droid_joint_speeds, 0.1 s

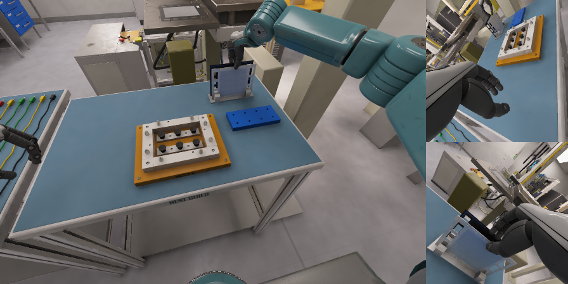R joints 101 34 -87 68 57 -53 43, 740 -242 151, 23 0 -97, 97 0 23, 15, tips 15 33 124, 24 63 125, 6 63 125. L joints 119 85 -103 118 103 -56 -14, 450 320 136, 3 -3 -100, -70 71 -4, 29, tips 15 -25 124, 23 -69 125, 6 -69 126. Torso joints 256. Base. Head -14 50. Camera 164 -19 446, 63 -16 -77, -24 -97 0

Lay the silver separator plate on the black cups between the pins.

[-0.08, 0.02, -0.01, 0.04, -0.07, 0.05, 0.06, 0.87, -0.010, -0.043, 0.014, 0.000, 0.000, 0.000, 0.000, 0.000, 0.000, 0.00, 0.00, 0.00, 0.01, 0.00, 0.00, 0.01, 0.69, 0.000, 0.000, 0.000, 0.000, 0.000, 0.000, 0.000, 0.000, 0.000, 0.000, 0.000, 0.000, 0.00, 0.00, 0.00]
